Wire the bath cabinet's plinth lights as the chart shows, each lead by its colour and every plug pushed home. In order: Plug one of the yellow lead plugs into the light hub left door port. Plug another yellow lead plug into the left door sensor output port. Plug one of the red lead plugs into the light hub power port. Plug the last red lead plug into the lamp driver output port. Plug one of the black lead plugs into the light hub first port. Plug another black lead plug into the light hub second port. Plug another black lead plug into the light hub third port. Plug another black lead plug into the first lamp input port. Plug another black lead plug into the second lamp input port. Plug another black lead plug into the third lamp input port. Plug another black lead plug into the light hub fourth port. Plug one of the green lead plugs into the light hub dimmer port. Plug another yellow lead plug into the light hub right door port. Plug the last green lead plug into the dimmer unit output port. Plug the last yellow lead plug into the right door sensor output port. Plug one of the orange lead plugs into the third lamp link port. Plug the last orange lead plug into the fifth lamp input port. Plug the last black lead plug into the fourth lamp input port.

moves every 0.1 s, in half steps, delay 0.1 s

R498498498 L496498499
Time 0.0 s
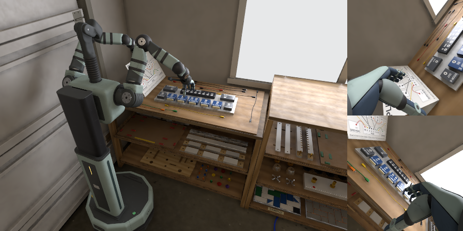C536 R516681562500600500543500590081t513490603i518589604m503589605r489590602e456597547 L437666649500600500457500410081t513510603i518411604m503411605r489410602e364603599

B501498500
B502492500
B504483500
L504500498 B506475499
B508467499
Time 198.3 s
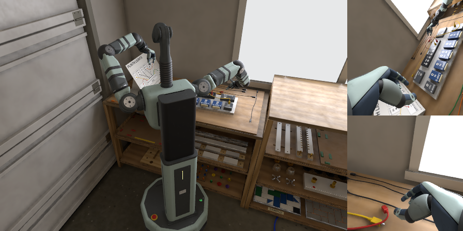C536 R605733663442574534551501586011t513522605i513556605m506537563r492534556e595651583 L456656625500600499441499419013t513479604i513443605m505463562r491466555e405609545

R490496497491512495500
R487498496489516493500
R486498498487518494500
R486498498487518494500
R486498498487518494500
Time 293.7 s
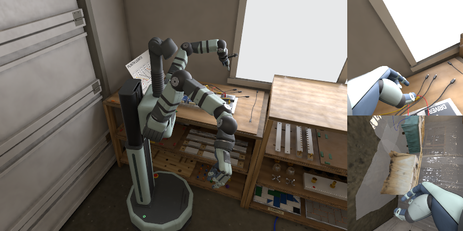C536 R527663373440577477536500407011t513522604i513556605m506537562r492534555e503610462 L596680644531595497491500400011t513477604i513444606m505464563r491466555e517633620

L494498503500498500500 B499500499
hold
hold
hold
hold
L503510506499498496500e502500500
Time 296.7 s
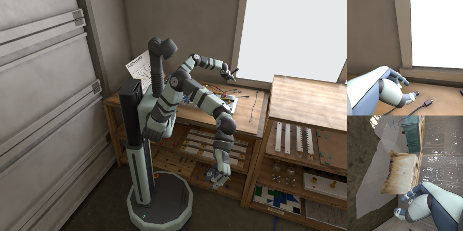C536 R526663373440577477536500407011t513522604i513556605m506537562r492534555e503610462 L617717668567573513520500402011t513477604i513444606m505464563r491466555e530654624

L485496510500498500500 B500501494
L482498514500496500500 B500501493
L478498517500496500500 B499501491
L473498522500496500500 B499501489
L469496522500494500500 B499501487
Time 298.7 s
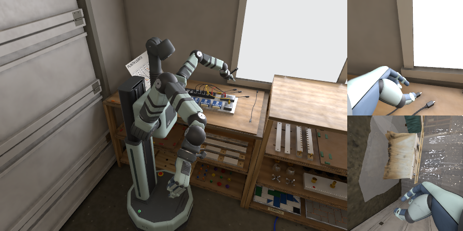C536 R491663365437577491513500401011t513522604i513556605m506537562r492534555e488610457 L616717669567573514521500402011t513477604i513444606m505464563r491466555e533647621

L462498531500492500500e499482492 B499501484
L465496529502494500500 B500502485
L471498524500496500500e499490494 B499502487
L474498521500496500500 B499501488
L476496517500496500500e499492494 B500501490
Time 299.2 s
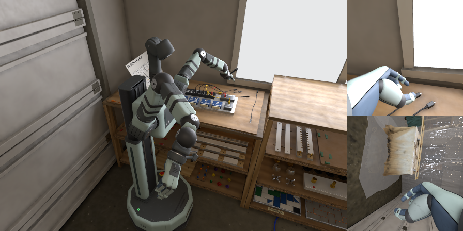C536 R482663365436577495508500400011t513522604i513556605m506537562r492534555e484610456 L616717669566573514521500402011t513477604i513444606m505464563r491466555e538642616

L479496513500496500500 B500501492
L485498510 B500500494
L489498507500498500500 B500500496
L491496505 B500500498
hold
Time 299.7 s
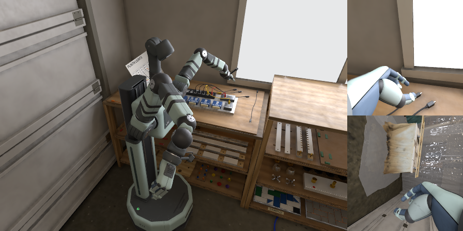C536 R478663365436577497505500400011t513522604i513556605m506537562r492534555e483610456 L616716669566573514521500402011t513477604i513444606m505464563r491466555e539640614

hold
L498498498
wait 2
L500506500
L504516501e518514496
L512528498e531520490
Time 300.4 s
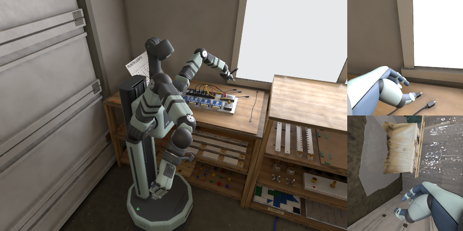C536 R478663365436577497505500400011t513522604i513556605m506537562r492534555e483610456 L616718669566574514521500402011t513477604i513444606m505464563r491466555e539641614

L518536496e539526487
L520542495e539534487
L520544495500498500500
L518542496
L516538498
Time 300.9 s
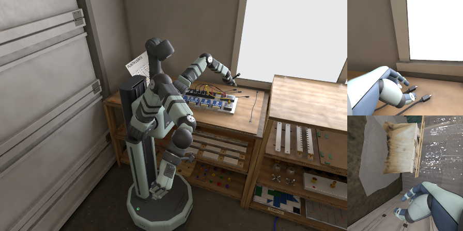C536 R478663365436577497505500400011t513522604i513556605m506537562r492534555e483611456 L621729668566574515522500402011t513477604i513444606m505464563r491466555e548648611

L512530498
L508522499
L502510500
L498502498
L498496498502500498500
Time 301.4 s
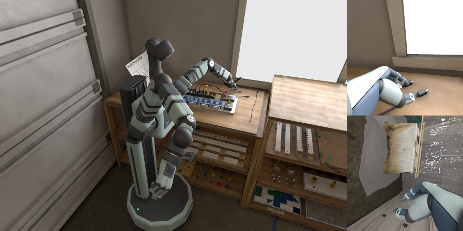C536 R478663365436577496505500400011t513522604i513556605m506537562r492534555e482611456 L624736668566574515522500402011t513477604i513444606m505464563r491466555e551656612

hold
hold
L504502499500498500500
L512506502
L517510506500498500500
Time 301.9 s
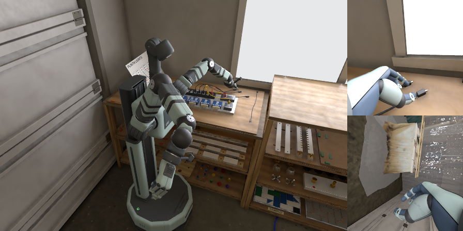C536 R478663365436577497505500400011t513522604i513556605m506537562r492534555e482611456 L625736668566573516523500403011t513477604i513444606m505464563r491466555e552657612

L519514506498498500500
L519518506498496500500
L517520506
L513522504
L508520503
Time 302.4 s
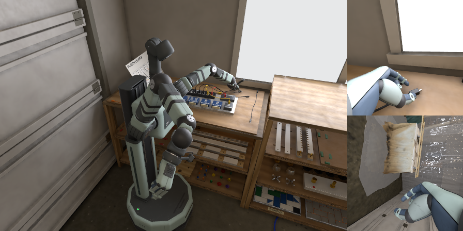C536 R478663365436577496505500400011t513522604i513556605m506537562r492534555e482611456 L631742670566574517525500403011t513477604i513444606m505464563r491466555e557667609

L506516501
L502512500
L500506498
L498500498
hold
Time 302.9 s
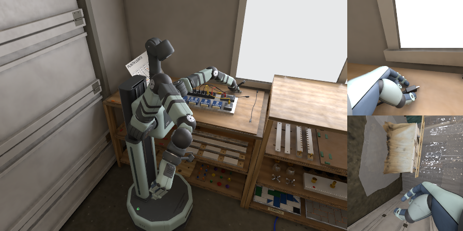C536 R478663365436577497505500400011t513522604i513556605m506537562r492534555e482611456 L632745671566573517525500403011t513477604i513444606m505464563r491466555e559671608

hold
L498500496t500498501i500504500
L499500494t500496501i500506500
hold
Lt499495500i500507500
Lt499494500i500507500
Lt499494499i501507499
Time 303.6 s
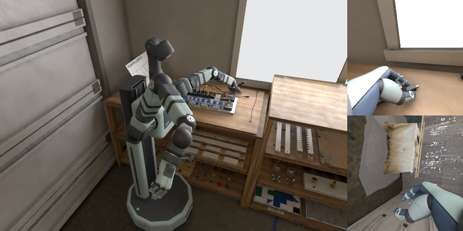C536 R478663365436577497505500400011t513522604i513556605m506537562r492534555e482611456 L633745670566573517525500403005t513474605i513449606m505464563r491466555e559671607

Lt500496499i501506498
Lt500489496i502512495m500500498r500500499
Lt501483494i503517493m500500497r500500497
Lt501481493i503518492
Lt501481493m500500497
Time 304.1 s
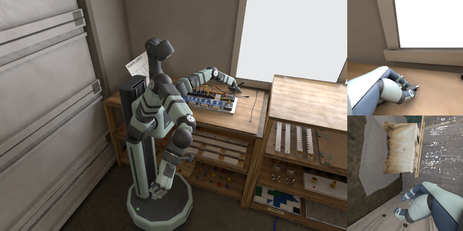C536 R478663365436577497505500400011t513522604i513556605m506537562r492534555e483611456 L633745670566573516525499403001t514472605i514453606m505463561r491466553e559671607

Li502518492m500500497r500500498
Lr500500498
Lt502482493i499518492m500500497r500500498
Lr500500498
hold
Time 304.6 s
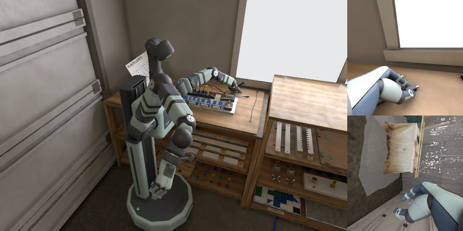C536 R478663365436577497505500400011t513522604i513556605m506537562r492534555e482611456 L633745670566573516525499403001t514472605i513453606m505463557r491466551e559671607

Lm500500498r500499498
L496492501
L494484499
L492472497t501486495i502514495m500499498r500499499
L489462495t501491497i501509497r500499499
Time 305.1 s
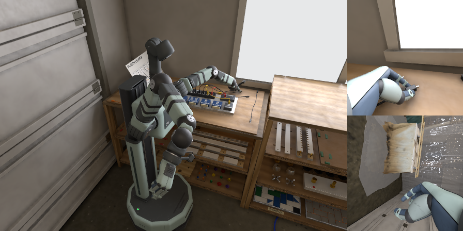C536 R478663365436577496505500400011t513522604i513556605m506537562r492534555e482611456 L632743670566574516525499403001t513471605i513452606m505463554r491465548e558668608

L485458492504504503500r500499499
L481460490507508509500
L478462489508510513500
L474464487508512513500
L467470482508512513500
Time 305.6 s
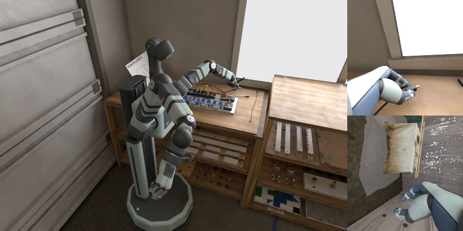C536 R478663365436577497505500400011t513522604i513556605m506537562r492534555e482611456 L628734668561577516519506402002t513472604i513452606m505462553r491464547e554659610

L465476478507510511500
L469482482507508509500
L476488485505506507500
L485492490
hold
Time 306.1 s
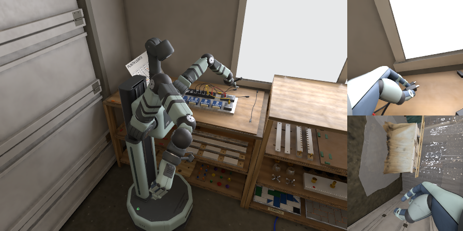C536 R478663365436577496505500400011t513522604i513556605m506537562r492534555e482611456 L621729663556581516510513401002t513472604i513452606m505462553r491464547e550649609

L496498499500500502500
hold
hold
R496496499e502494498 L498492498e502498500
R496486499e502484498 L498484500e502488500
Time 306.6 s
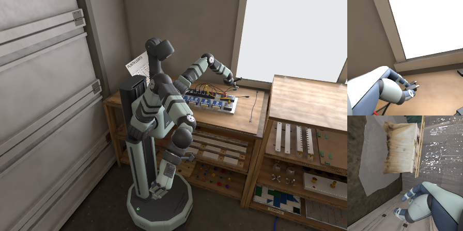C536 R478663365436577496505500400011t513522604i513556605m506537562r492534555e482611456 L621729663555582516510513401002t513472604i513452606m505462553r491464547e550648608

R496474499e502474500 L498472500500500498500e502476500
R496464501e502466500 L498462498e500466500
R498454500e502462502 L498450498e500458498
R498450498e504460501 L496446499e500454498
R496452499e504460499 L496450499e500456498
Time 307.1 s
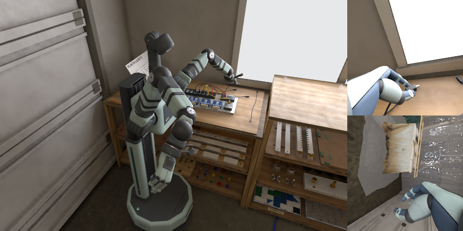C536 R478653365436577496505500400011t513522604i513556605m506537562r492534555e482603456 L621720663556582516510513401002t513472604i513452606m505462553r491464547e550640608

R496458499e502460500 L496454501e502460500
R498462498e502460498 L498458500e502462500
R498462498e502460498 L498458500e502462500
R496460501e502460500 L496458499e502462500
R496458501e502460500 L496454499e502460500
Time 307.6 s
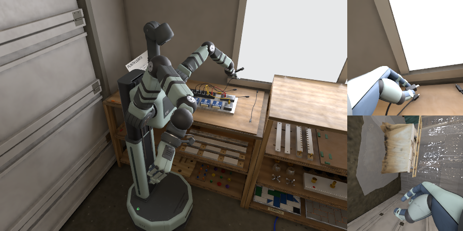C536 R478641365436577496505500400011t513522604i513556605m506537562r492534555e482590456 L621707663555582516510513401002t513472604i513452606m505462553r491464547e550626608

R496458499e502460500 L498454498e502460500
R496458499e504460499 L498456498e502462500
R496460499e504460499 L498458498e502462500
R498462498e502460500 L496458501e502462500
R498460498e502460498 L496458501e502462500
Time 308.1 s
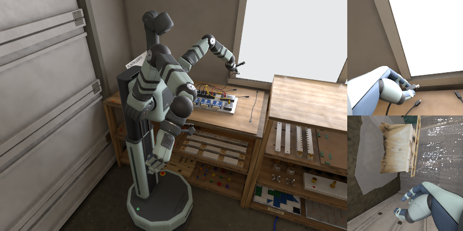C536 R478631365436577497505500400011t513522604i513556605m506537562r492534555e482581456 L621697663555582516510513401002t513472604i513452606m505462553r491464547e550617608

R496460499e502460500 L496458499e502462500
R496460499e502460500 L498458498e502462500
R496468501e502460498 L498464498e504466499
R496478501e501468496 L496476499e506476501
hold
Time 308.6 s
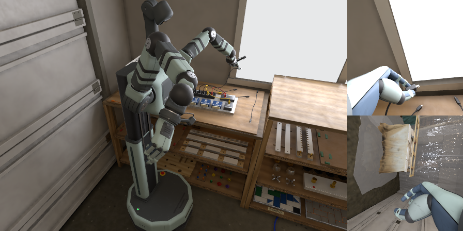C536 R478621365436577497505500400011t513522604i513556605m506537562r492534555e482570456 L621687663556582516510513401002t513472604i513452606m505462553r491464547e550607608

L498496500
L498496500
hold
hold
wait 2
L493496495502504504500
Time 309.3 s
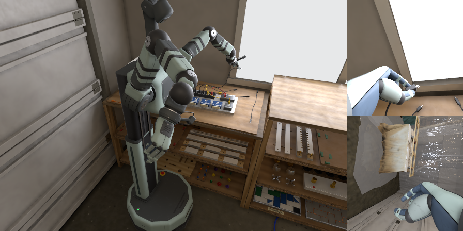C536 R478620365436577497505500400011t513522604i513556605m506537562r492534555e482568456 L621687663556582516510513401002t513472604i513452606m505462553r491464547e550605609

L489496489505508507500
L484494482507510511500
L481494478510512515500
L479494474512516519500
L476496473513518521500
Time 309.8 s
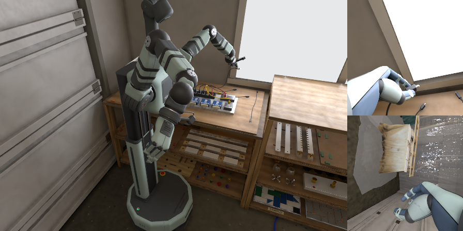C536 R478620365436577496505500400011t513522604i513556605m506537562r492534555e482568456 L618687660550585517502519402002t514472604i513452606m505462553r491464547e550602606

L474496473512516519500
L477498475512516519500
L477498475513518521500
L477498475513518521500
L477498475512516519500
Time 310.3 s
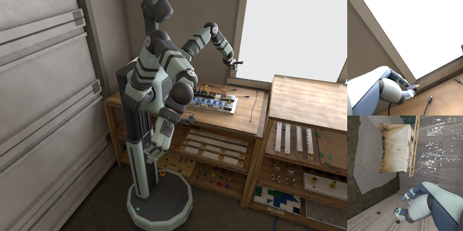C536 R478620365436577496505500400011t513522604i513556605m506537562r492534555e482568456 L612687653537591521482529406002t514472604i513452606m505462553r491464547e551597600

L476496473512516519500
L478496473510518519500
L478496473510518519500
L478496473513516521500
L478496473513516521500
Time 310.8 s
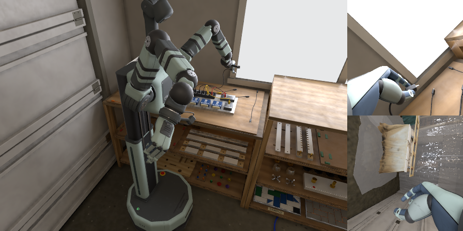C536 R478620365436577496505500400011t513522604i513556605m506537562r492534555e482568456 L606686647524593526461534414002t514472604i513452606m505462553r491464547e552592594

R498500498 L478496473512518519500
L475496475512518519500
L475500475512516519500
L474504473512516519500
L476504471512516519500
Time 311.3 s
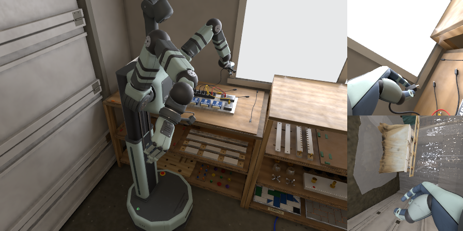C536 R478620365436577496505500400011t513522604i513556605m506537562r492534555e482568456 L600686640512593535442535426002t513472604i513452606m505462553r491464547e554589587

L476506473513516521500
L476506473513518521500
L476508473512518519500
L475510475510516519500e512504482
L475512477510516519500
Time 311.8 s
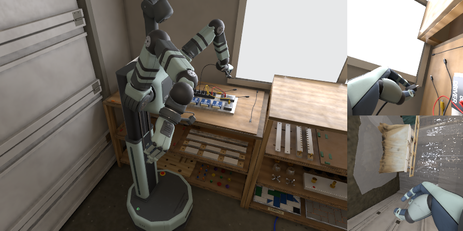C536 R478620365436577496505500400011t513522604i513556605m506537562r492534555e482568456 L594688633502589545426531441002t514472604i513452606m505462553r491464547e556589580

L475514477513518521500
L475516475513518521500
L477516475512516519500
L475514475512516519500
L474516473512516519500
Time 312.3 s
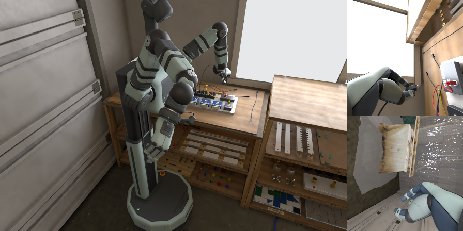C536 R478620365436577496505500400011t513522604i513556605m506537562r492534555e482568456 L588692627494583555413522457002t514472604i513452606m505462553r491464547e560592574

L478518473510516517500
L476528473510514515500
L476536473510512513500
L474542473508510513500
L477544477505508511500
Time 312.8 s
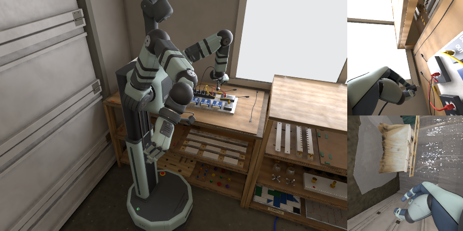C536 R478620365436577496505500400011t513522604i513556605m506537562r492534555e482568456 L582699620490576565405512471002t514472604i513452606m505462553r491464547e567601564

L479538480505508507500
L484526486505506505500
L489514493
L496504499
hold
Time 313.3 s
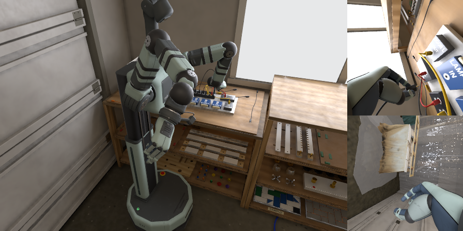C536 R478620365436577497505500400011t513522604i513556605m506537562r492534555e482567456 L577708616489572569403506477002t514472604i513452606m505462553r491464547e571613556

hold
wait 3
L500500500
hold
hold
hold
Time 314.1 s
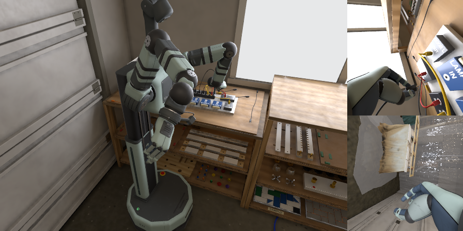C536 R478620365436577497505500400011t513522604i513556605m506537562r492534555e482568456 L578708616489572568403506477002t514472604i513452606m505462553r491464547e571613556

L498506500
L498514500
L498522498502500500500
L498530496504500499500
L498534496504500498500
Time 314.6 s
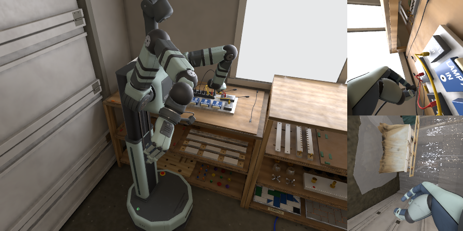C536 R478620365436577497505500400011t513522604i513556605m506537562r492534555e482568456 L578712615489571569403507477002t514472604i513452606m505462553r491464547e573620554

L496538497504500498500
L496536497
L498536496504500499500
L498534496504500498500
L496532497
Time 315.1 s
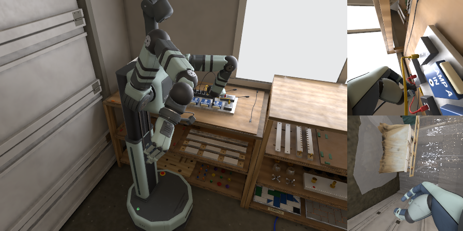C536 R478620365436577497505500400011t513522604i513556605m506537562r492534555e482567456 L578721614489569572403508477002t514472604i513452606m505462553r491464547e574631551

L496526497502500500500
L498518498
hold
L498502500
hold
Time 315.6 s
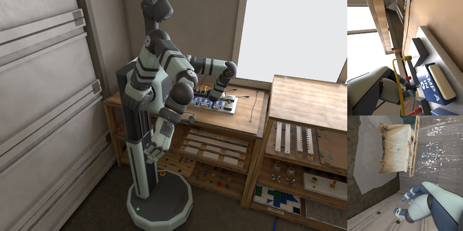C536 R478620365436577497505500400011t513522604i513556605m506537562r492534555e482567456 L577727614490568572403509477002t514472604i513452606m505462553r491464547e573639549

hold
L498500502
L500502502
L500502502500500502500
L498504502501500504500
L498506502
L498508502500500502500e501502510
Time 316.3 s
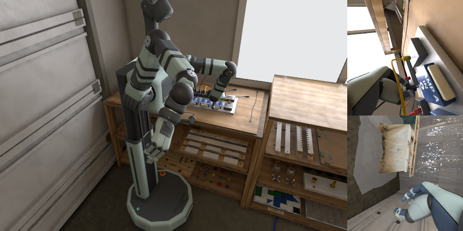C536 R478620365436577497505500400011t513522604i513556605m506537562r492534555e482567456 L578728614489568573403508478002t514472604i513452606m505462553r491464547e573639550

L500508500
L500508500
L498508500
L498508500t501491498i502510497
Lt501490497i502511496
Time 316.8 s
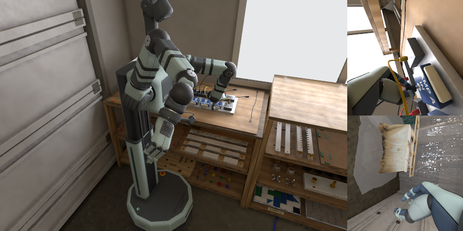C536 R478620365436577497505500400011t513522604i513556605m506537562r492534555e482567456 L578730614488567573403507478002t513472604i513452606m505462553r491464547e573640551

Lt501489497i502513496
Lt502487496i503515494
Lt502485495i503516493
L496502501t503484494i503518492
Lt503482494i502519492
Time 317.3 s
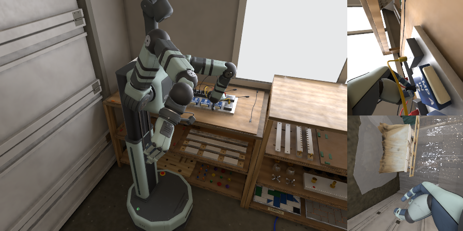C536 R478620364436577497505500400011t513522604i513556605m506537562r492534555e482567456 L578730614488567573403507478001t512471604i515452606m505462553r491464547e573641551

Lr500499500
hold
Lt504480492i504522490
Lt505471486i506531483
Lt505470485i506532482
L496502501
